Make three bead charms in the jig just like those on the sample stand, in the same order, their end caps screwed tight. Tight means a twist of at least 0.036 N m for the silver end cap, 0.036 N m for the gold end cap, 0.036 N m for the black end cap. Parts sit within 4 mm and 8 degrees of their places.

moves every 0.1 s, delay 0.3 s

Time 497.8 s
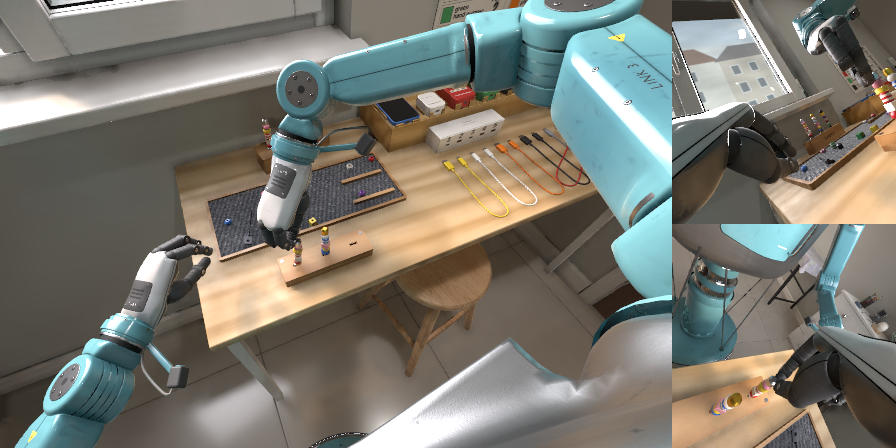C553 R484604322501600502448502415000t513545621i517550623m506544566e560536335 L446615320532559575500579438002t515462624i521445625m504444625e413601200

R501500499500520500500
R501501499500520500500t502500501i499501500
R501500499500520500500t503505498i501492497m500500499
R501500498500520500500t504511495i502485495m500500497e506485498
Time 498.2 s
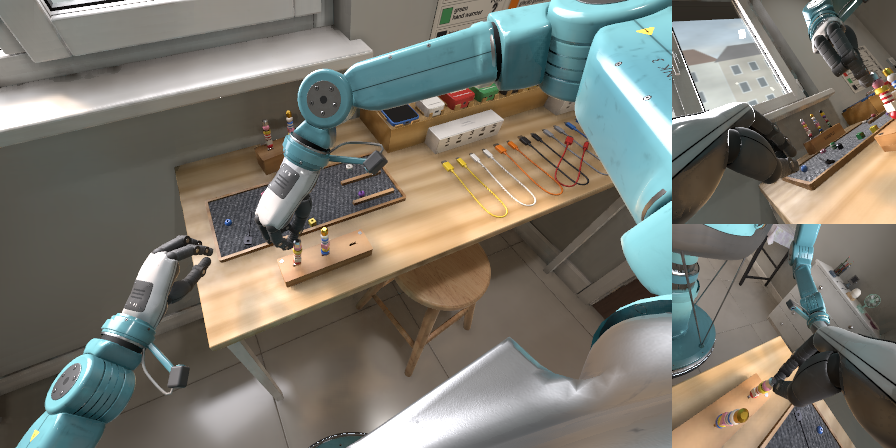C553 R483605322501600501425501434000t513542623i517555625m506543572e566534334 L445616321532559575500579438002t515462624i521445625m504444625e414602201

R501500498499520500500t505514494i503483494m500500497
R501500498499520500500m500500497
R501500498500521500500i502487494m500500497e503490498
R501500498500519500500m500500497
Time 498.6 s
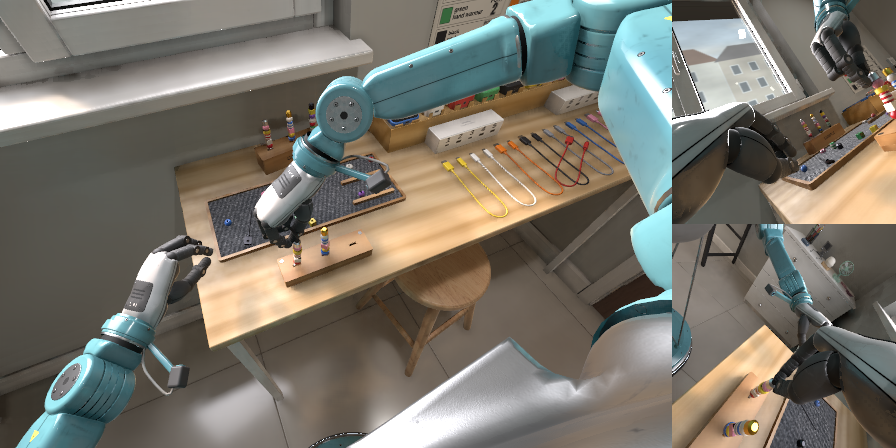C553 R483605322501600501410502457000t512544623i517553624m506543573e570530333 L445616321532559575500579438002t515462624i521445625m504444625e414602200

R501500499500512500500m500500497
R501500499500505500500m500500497
Rm500500497
Ri502490496m500500497
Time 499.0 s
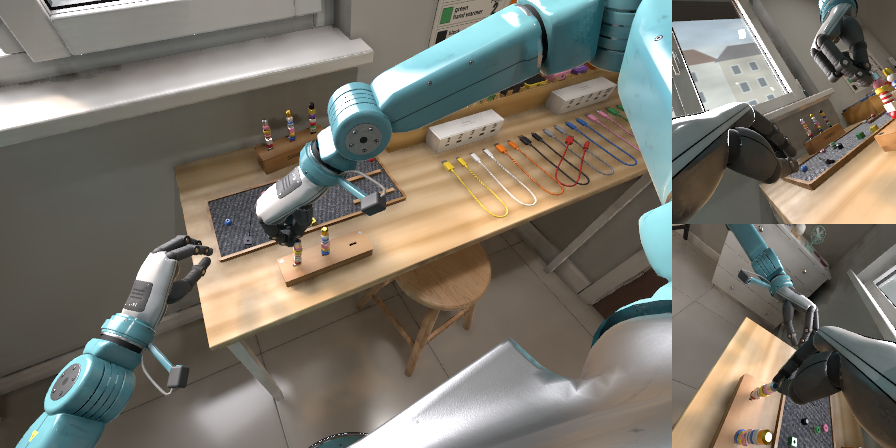C553 R483605322501600500401501484000t510547621i517549623m506543569e571525332 L446616320532559575500579438002t515462624i521445625m504444625e414602201

hold
Rt506507498i501492497
Rt505496501i499502500m500500502
Rt505484503i498512501m500500507
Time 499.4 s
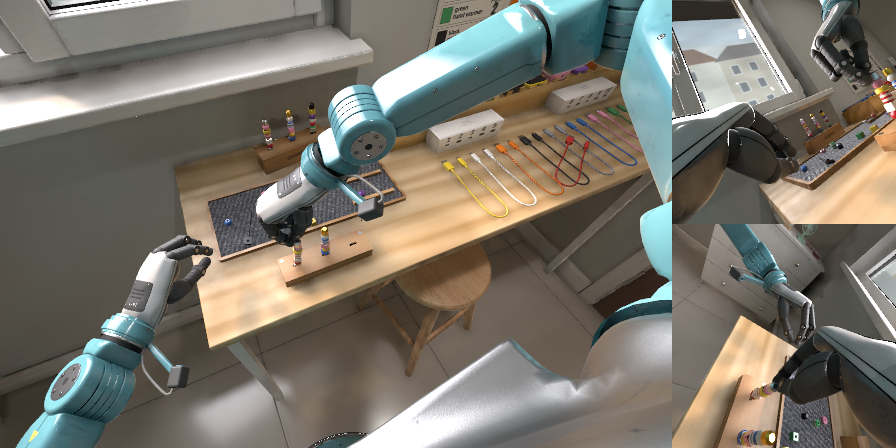C553 R483605322501600500401501489000t510548621i517549624m506543565e571525332 L446616320532559575500579438002t515462624i521445625m504444625e414602200

Rt505481503i498516502m500500506
Rt505479503
Rt506479503m500500502
Rt508481503i500502500m500500502
Rt507491501m500500502
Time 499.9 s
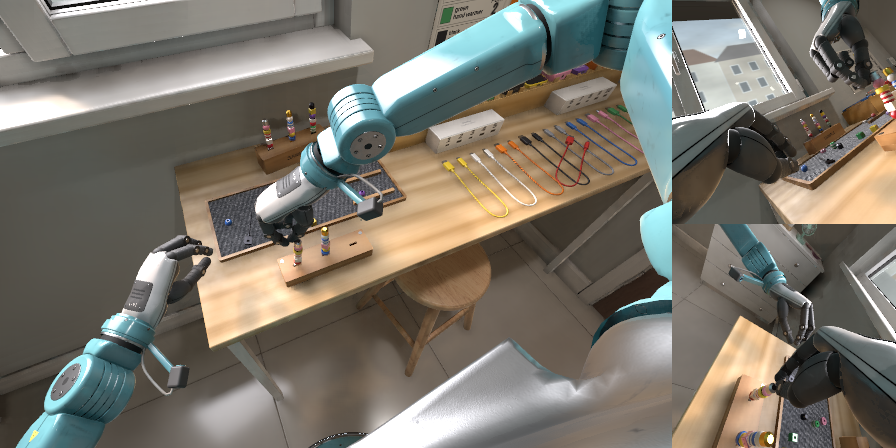C553 R483604322501600501401501489000t511543621i516559625m507543570e571525332 L446616320532559575500579438002t515462624i521445625m504444625e414602200

Rt500502500m500500502
Rt498507500m500500502
hold
hold
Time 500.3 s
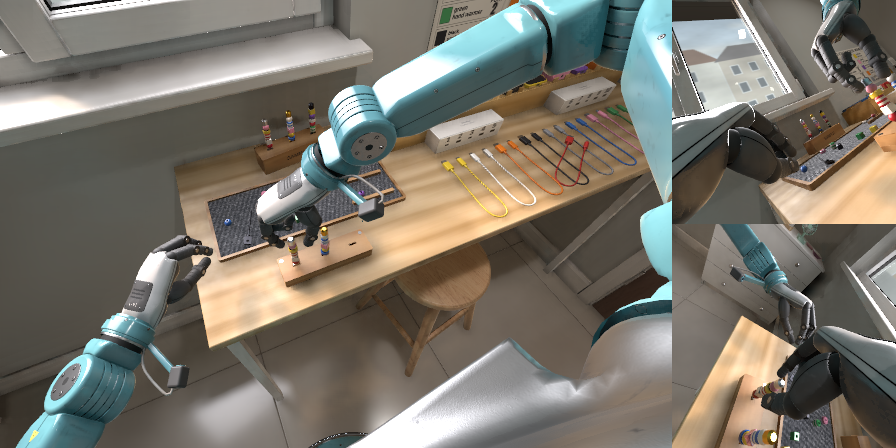C553 R484605322501600500401501489018t517522625i515566626m507543572e571525332 L445616320531559575500579438002t515462624i521445625m504444625e413602201

hold
hold
hold
R499500502500496500500
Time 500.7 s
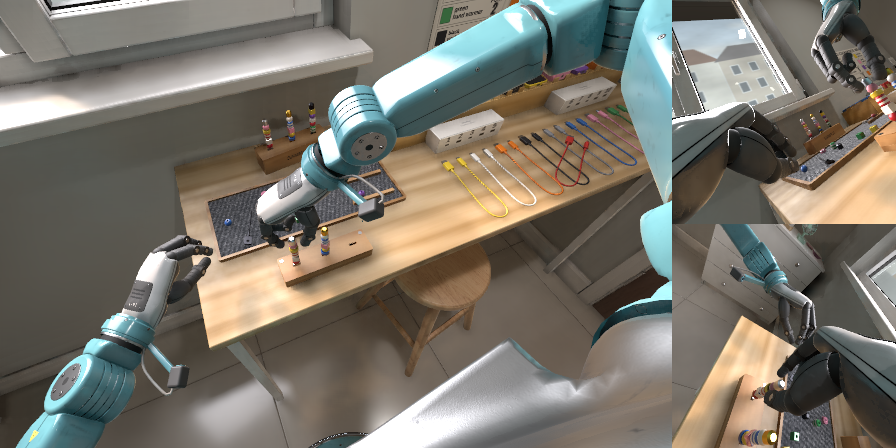C553 R484605322501600500401501489012t516527625i515566626m507543574e571525332 L445616320532559575500579438002t515462624i521445625m504444625e414602201

R499500504500491500500
R499501503500484500500
R500501501500479499500
R499500500499474500500
R499500499499471500500
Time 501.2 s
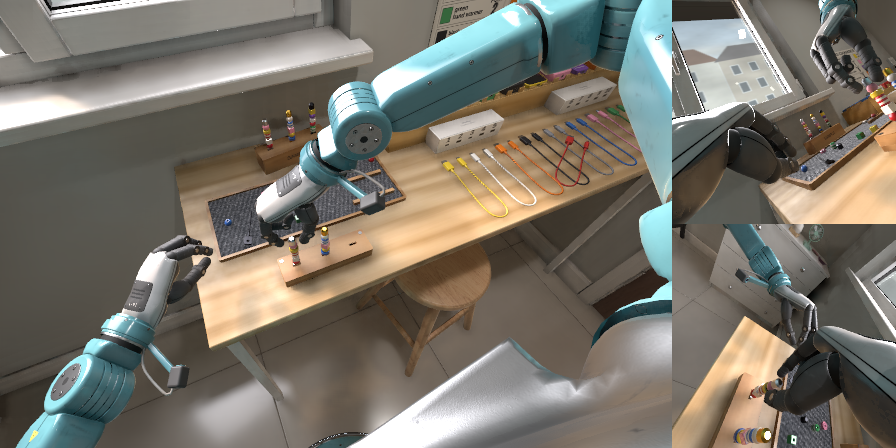C553 R483605323501600500402501480012t516527625i515566626m507543574e571525333 L445616320531559575500579438002t515462624i521445625m504444625e414602201

R500500500499469500500
R500500500500469500500
R500500500500469500500e479509503
R500500500500470500500
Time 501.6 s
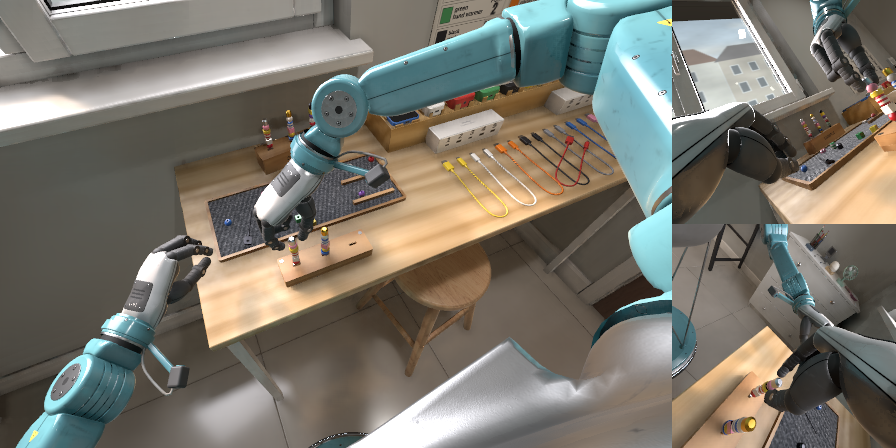C553 R483605323502600500416502445012t516527625i515566626m507543574e569532334 L446616320531559575500578438002t515462624i521445625m504444625e414602201

R500500500500470500500
R500500500500470500500
R500500500499472500500e473502500
R500501500499475499500
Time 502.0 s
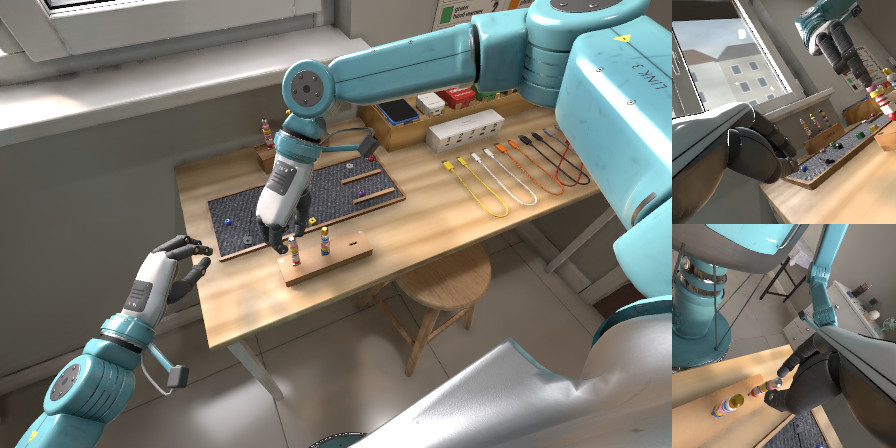C553 R483604323502600500447501415012t516527625i515566626m507543574e561536335 L446615320531559575500579438002t515462624i521445625m504444625e413601200

R500500500500481500500
R500500500501487500500
hold
R500500500500498500500
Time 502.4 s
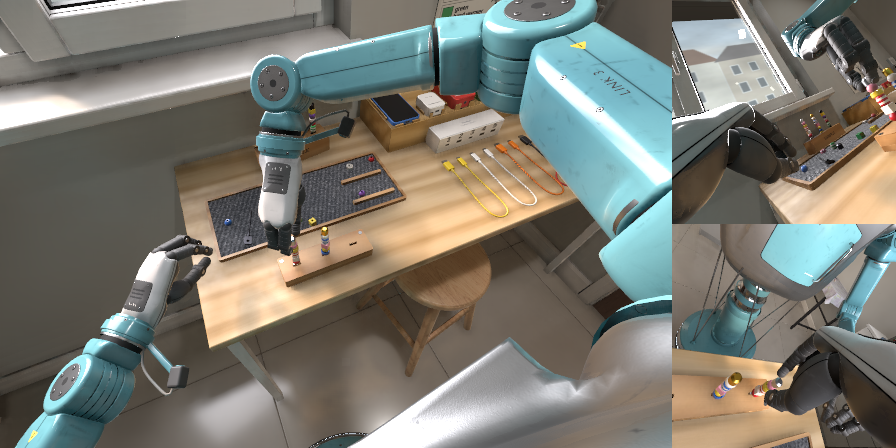C553 R483604323501600500480500402012t516527625i515566626m507543574e550538335 L446615320531559575500579438002t515462624i521445625m504444625e413601200

hold
hold
hold
hold
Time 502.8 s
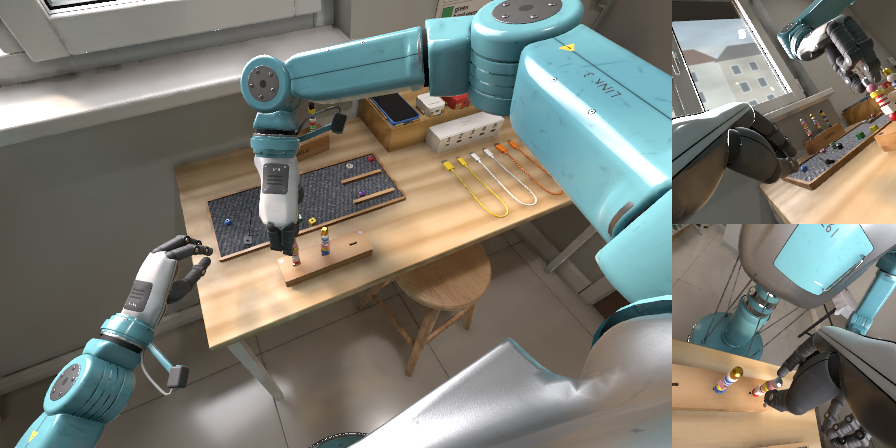C553 R484605323501600500492500400012t516527625i515566626m507543574e548539334 L446615320531559575500579438002t515462624i521445625m504444625e413601200

R500499500t499504500i500496500
Rt499506500i500494500
Ri500494500
Rt500506500i501494500
Rt500502499i500497499
Rt501507498i501493498m500500499
Rt501509497i502491497m500500497
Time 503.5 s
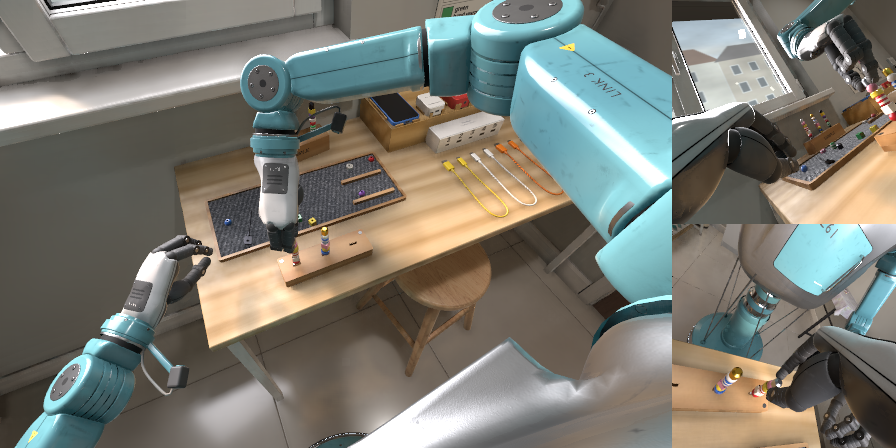C553 R484604322501600500492500400005t515532625i515561626m507543574e548539334 L446615320532559575500579438002t515462624i521445625m504444625e413601200

hold
R500500499500501500500m500500497
R500500499500508500500m500500497
R500501500500515500500m500500497
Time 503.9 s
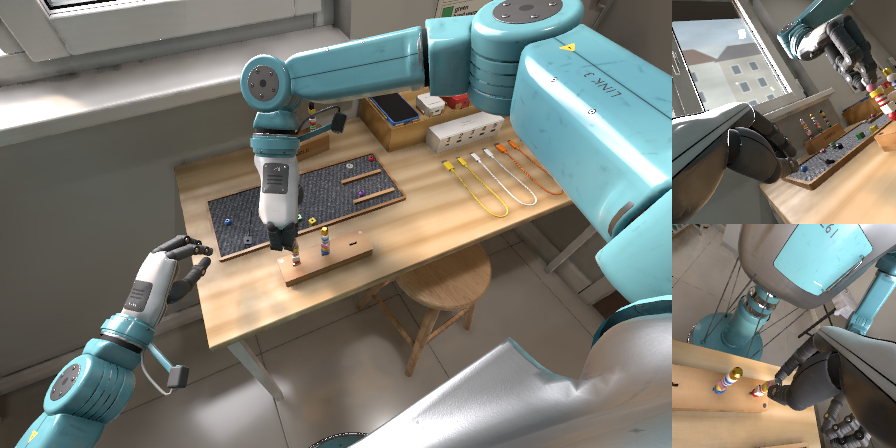C553 R484604323501600500492500400000t515535624i516557625m507543573e548539334 L446615320532559575500579438002t515462624i521445625m504444625e413601200

R500500501500519500500m500500497e516496501
R500500500500519500500
R500499500500519500500m500500497
R501500499500520500500
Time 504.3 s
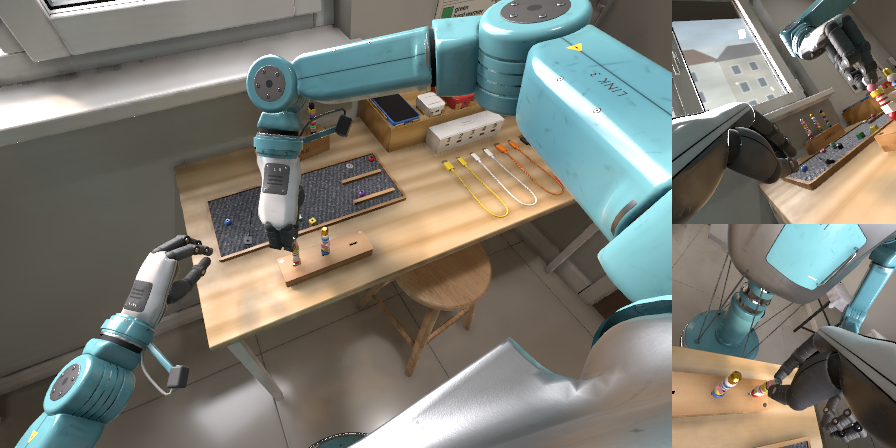C553 R484604322501600500481500402000t515535624i517557625m507544569e551539335 L446615320532559575500579438002t515462624i521445625m504444625e413601200

R500500499500520500500t502505499i500495499m500500497
R500500499500519500500t502503499i499497499m500501499
R500499500500519500500m500501501e516494499
R501500501500519500500m500500502
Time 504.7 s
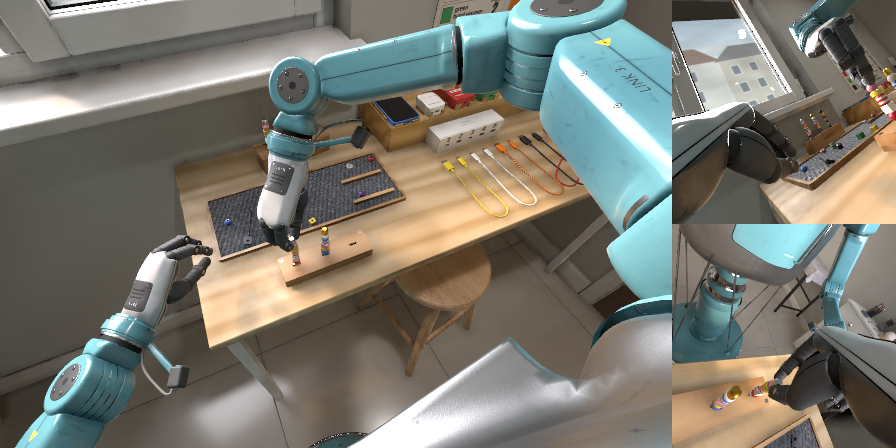C553 R483604322502600500458501409000t514535624i517557625m507544566e558537335 L446615320532559575500579438002t515462624i521445625m504444625e413602200

R501500501500519500500m500500502
R501500500500520501500
R501500500500520501500e513490497
R500500499500519500500
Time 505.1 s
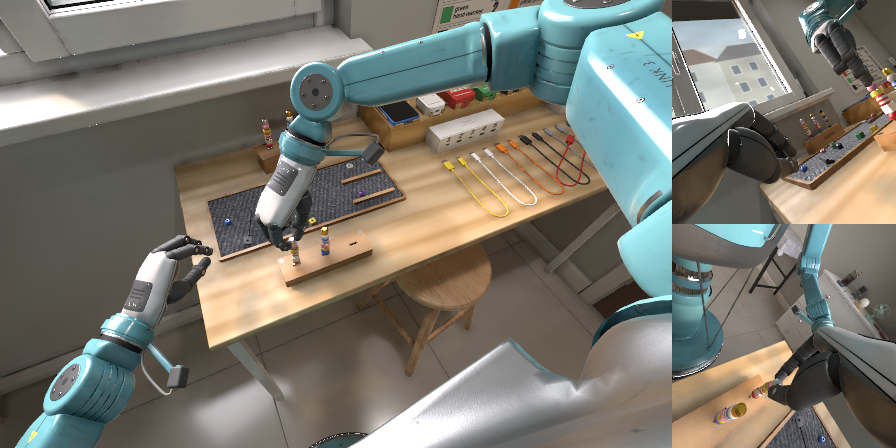C553 R484604322502600499432501427001t515535624i516558625m507544566e564535334 L446615320532559575500579438002t515462624i521445625m504444625e413601200

R500500500500519500500
R501500499500519500500
R501500500500519500500m500500501
R500500499500519500500
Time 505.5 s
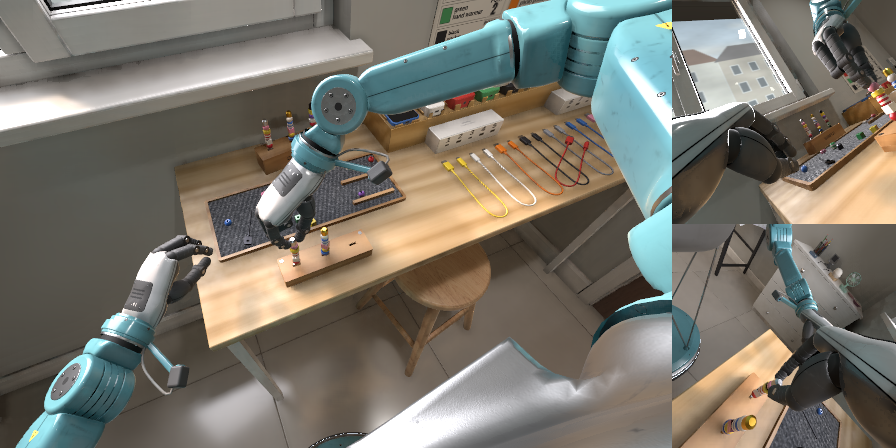C553 R484605322501600499416500446001t515535624i516558625m507544567e569532333 L445616321532559575500579438002t515462624i521445625m504444625e414602201

R500500499500520500500e503490498
R500500499500520500500
R501500500500520500500
R500500500500520500500
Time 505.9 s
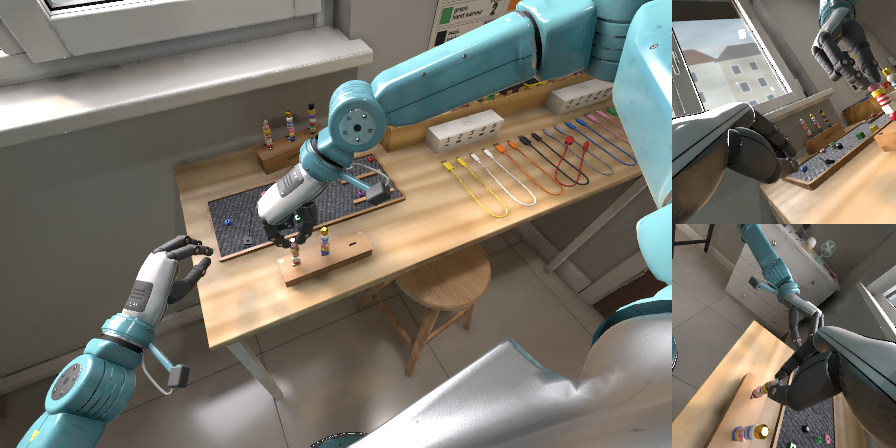C553 R484605322501600499403501474001t515535624i516558625m507544567e571527333 L445616321532559575500579438002t515462624i521445625m504444625e414602201

R500500500500520500500
R500500500500520500500
R500500501500520500500
R499500501500520500500
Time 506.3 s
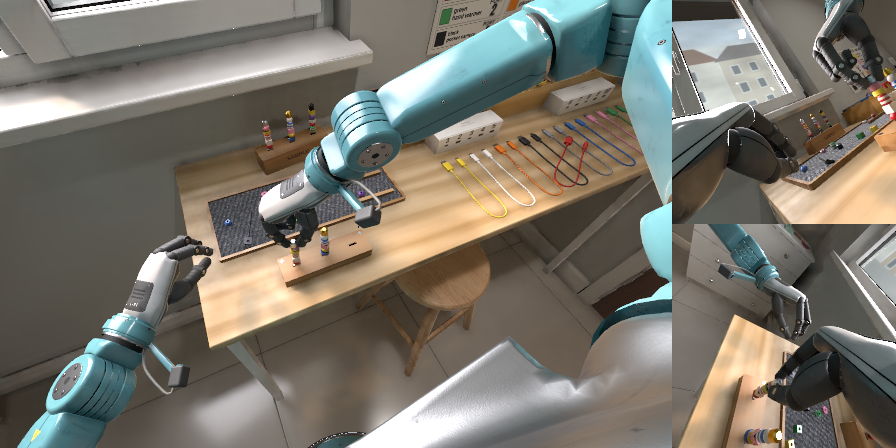C553 R481607322501600499400501497001t515535624i516558625m507544568e570528334 L442618320530559575501579438002t515462624i521445625m504444625e413603200

R500500500501519500500
R500500499501519500500
R500501500500519500500
R500501500500520500500
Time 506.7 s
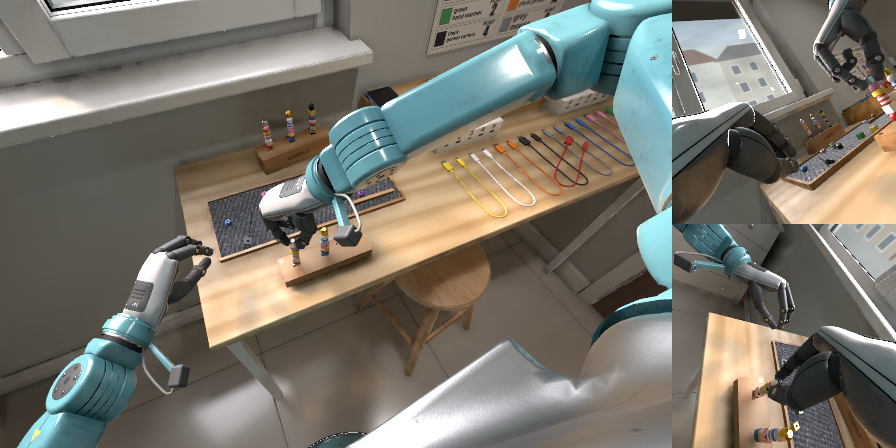C553 R481607323501600498404501529001t515535624i516558625m507544568e571534334 L442618320530559575501579438002t515462624i521445625m504444625e413603200

R500501500500520500500e487505503
R500500500500519500500
R500500500500519500500t502505499i501496499
R500500499500519500500
